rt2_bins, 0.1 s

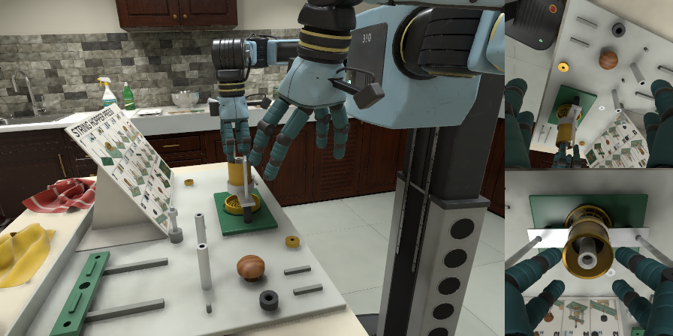R 412 -2 175, 0 0 -100, -17 99 0, 49, tips 18 -33 131, 19 32 131, -19 32 131, -19 -33 131. L 315 279 251, 13 -22 -97, 85 52 0, 112, tips 18 66 131, 19 -66 131, -19 -66 131, -19 66 131. Base. Camera 398 680 377, -3 -94 -34, -100 5 -4

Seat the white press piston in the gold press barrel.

0 130 128 128 128 128 128 173 128 124 128 128 131 128 128 131 128 128 125 128 128 128 128 128 128 128 0 128 128 128 128 128 128 128 128 128 128 128 128 128 128 128
